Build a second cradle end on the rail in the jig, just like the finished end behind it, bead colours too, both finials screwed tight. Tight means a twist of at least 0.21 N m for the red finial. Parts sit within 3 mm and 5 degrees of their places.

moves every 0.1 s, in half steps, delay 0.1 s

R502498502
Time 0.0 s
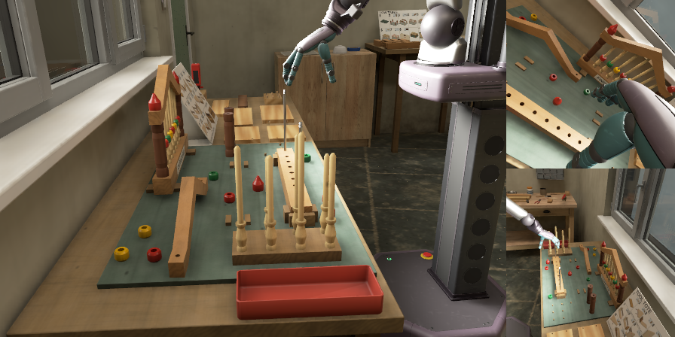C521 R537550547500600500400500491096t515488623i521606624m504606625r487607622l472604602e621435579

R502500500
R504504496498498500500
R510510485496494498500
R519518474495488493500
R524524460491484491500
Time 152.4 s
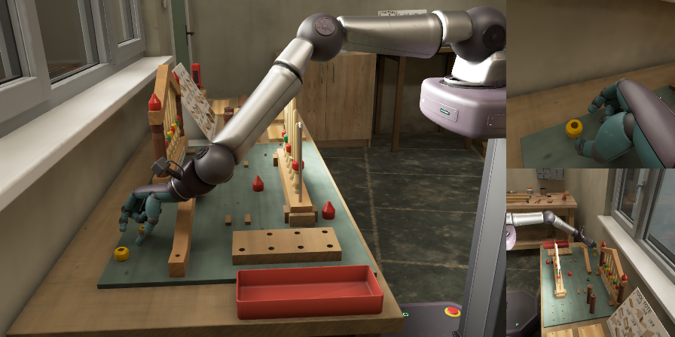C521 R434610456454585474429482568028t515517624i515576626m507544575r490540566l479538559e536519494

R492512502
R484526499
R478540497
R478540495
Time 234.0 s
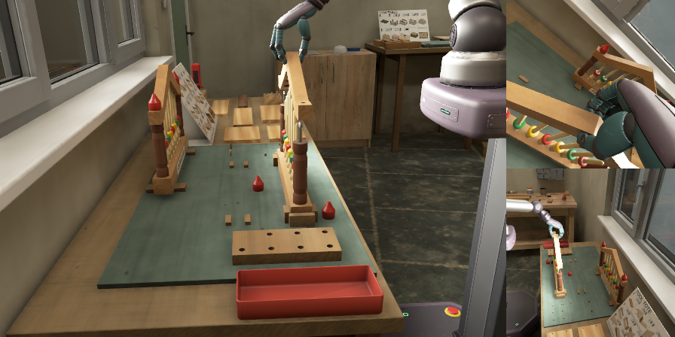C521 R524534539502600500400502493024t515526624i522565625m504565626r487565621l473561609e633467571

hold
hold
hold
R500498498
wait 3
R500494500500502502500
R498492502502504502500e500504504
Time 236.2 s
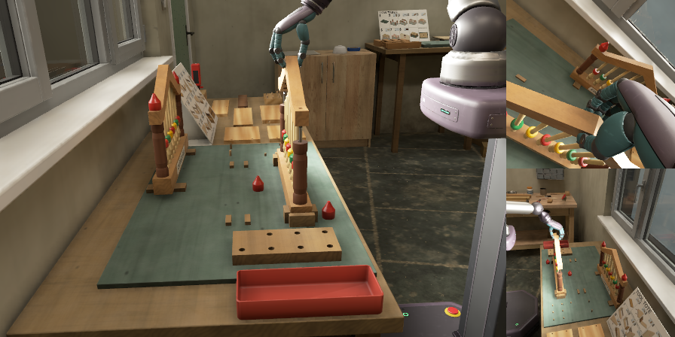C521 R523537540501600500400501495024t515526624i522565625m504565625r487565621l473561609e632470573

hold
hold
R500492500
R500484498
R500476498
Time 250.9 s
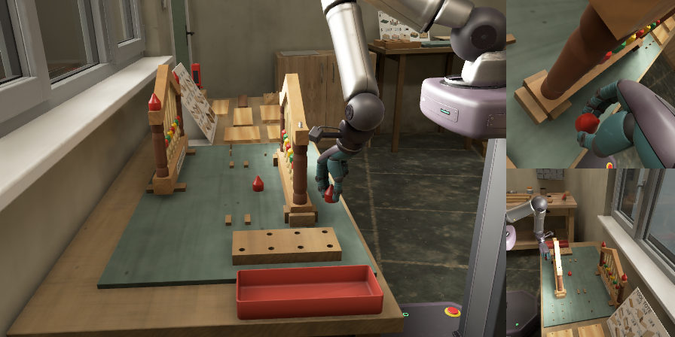C521 R544608495504600491460510591023t515528624i523566625m506566625r490541557l479541552e547484526

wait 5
R502500502
hold
hold
R502498502
hold
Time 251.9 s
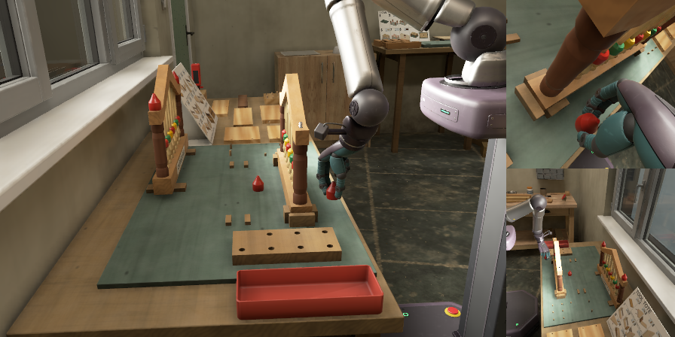C521 R544607495504600491457510590023t515528624i523566625m506566625r490542556l478542551e548481526

hold
R502496500
R502488500e500490504
R502476500e500478504
R502462502e500464504
R502450502e502450502
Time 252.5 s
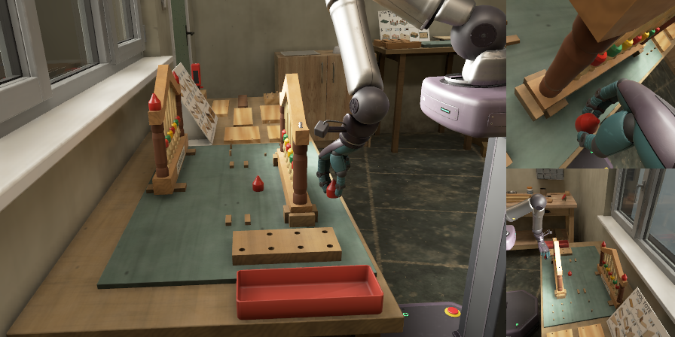C521 R545606495504600491457510590023t515528624i523566625m506566625r490542556l478542551e548480526

R500438500e506438502
R500440500e504440500
R502442500e504442500
R502450500e500450500
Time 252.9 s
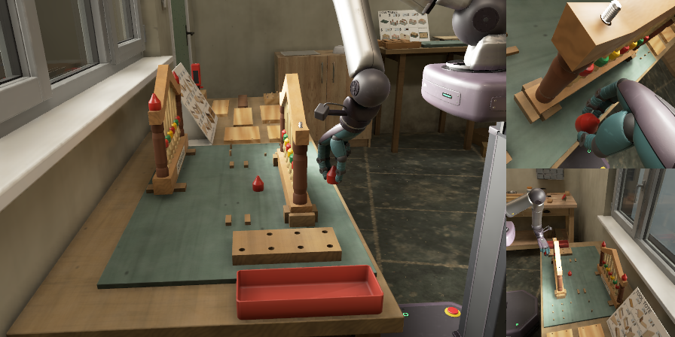C521 R544596495504600491456510589023t515528624i523566625m506566625r490542556l478542551e549470527

R502450500e500450500
R502452502e498452500
R502450502e500450500
R502452502t500513497m500493497r500501499e500452502
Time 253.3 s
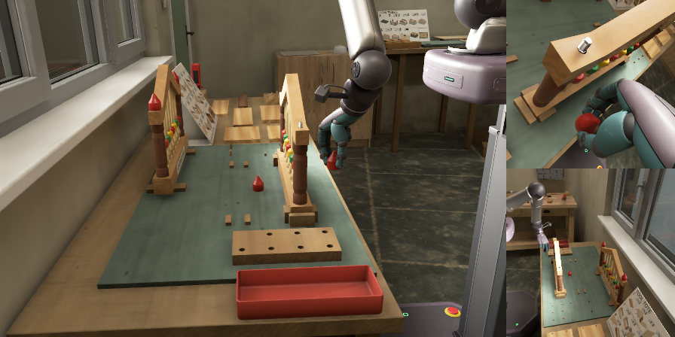C521 R544587495504600491457510590023t515528624i523566625m506566625r490542556l478542551e549461526

R502452500e500452502
R502454500e500454500
R502454500e500454500
R502456500e500456500
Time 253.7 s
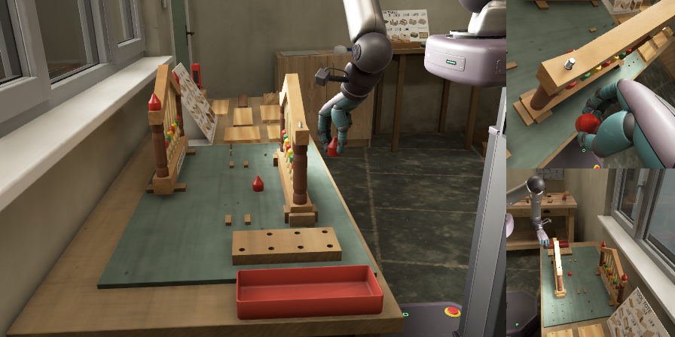C521 R545579495504600491457510590023t515528625i523565625m506566625r490543556l478542551e549453526

R502456502e500456502
R502458502e498458502
R502454502t501514496e500454502
R502454500e500454500
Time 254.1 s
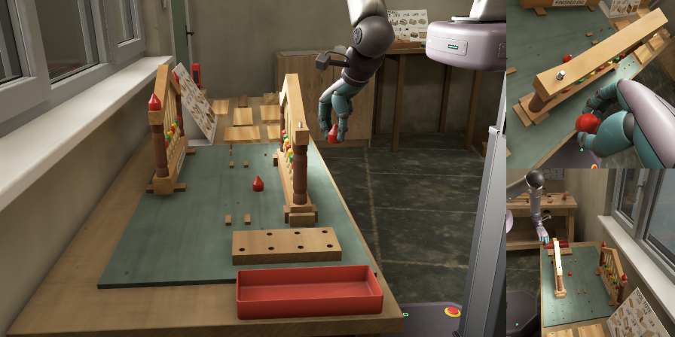C521 R545571495504600491456510589023t515528625i523565625m506566625r490543556l478542551e549446526

R502456500e500456500
R502458500t501514496i499493498m500492497e498458500
R502458500t501515496e498458500
R502460502e496460500
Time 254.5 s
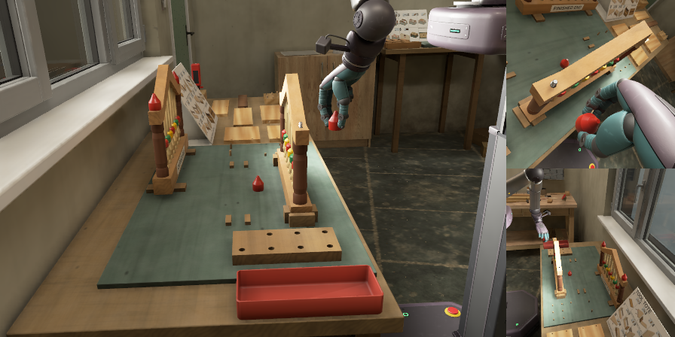C521 R545564495504600491457510590023t515528624i523565625m506566625r490543556l478542551e549438526

R502468502e492468500
R502480502t501516495e492480500
hold
Ri499492498m500491496
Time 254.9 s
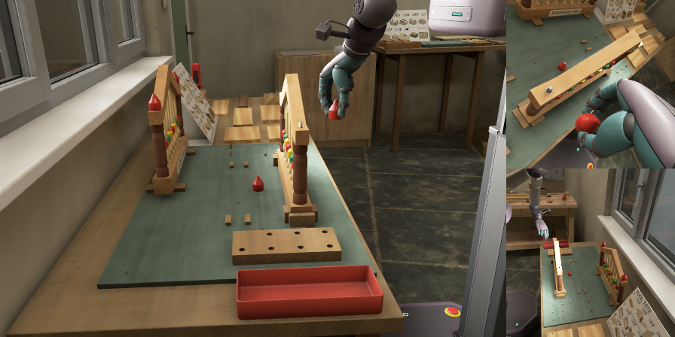C521 R544558495504600491457510590023t515528624i523565625m506566625r490543556l478542551e548432526

Rt502517495
hold
hold
R492480500500482500500
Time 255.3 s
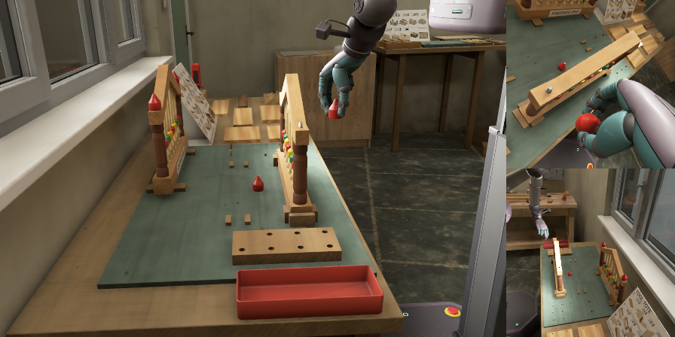C521 R544558495504600491457510590023t515528624i523565625m506566625r490543556l478542551e548432526

R482464501500464500500
R472454499500448500500
R468460497500444500500
R464472492500442502500
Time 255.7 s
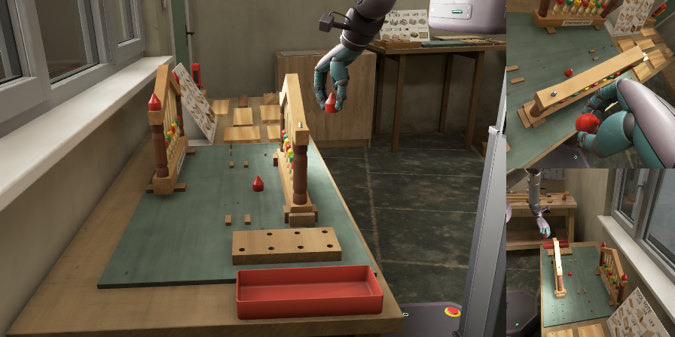C521 R542553495506600492442510581023t515528624i523565625m506566625r490543556l478542551e552426527

R460484492502442502500e523476515
R456496492502442502500
R452504492502442502500
R448512492500442502500
